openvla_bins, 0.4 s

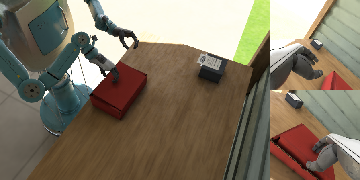R -122 -64 1030, 6 61 79, 86 37 -35, 41, tips 16 20 124, 21 75 124, 4 78 125. L -21 -229 1128, 32 89 -32, -93 23 -28, 27, tips 15 -26 124, 21 -68 125, 4 -68 125. Base. Camera 1689, 0 -58 -81

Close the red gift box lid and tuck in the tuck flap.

127 134 137 140 111 140 108 127 122 129 128 133 129 128 130 129 128 128 128 128 128 128 71 128 128 128 128 128 128 128 128 128 128 128 128
